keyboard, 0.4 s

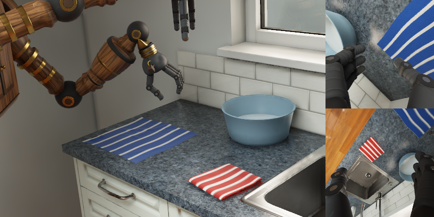R 41 272 1402, 0 100 0, 3 0 100, 126, tips 0 -75 145, 23 74 147, 0 74 147, -23 74 147. L -18 540 1685, 39 92 -5, -90 39 18, 55, tips 0 37 145, 23 -36 147, 0 -36 146, -23 -36 147. Camera 718, -3 34 94, 100 8 0

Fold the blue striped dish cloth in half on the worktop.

R> d1 w3 L> a42 f6 w8 i4 e15 j2
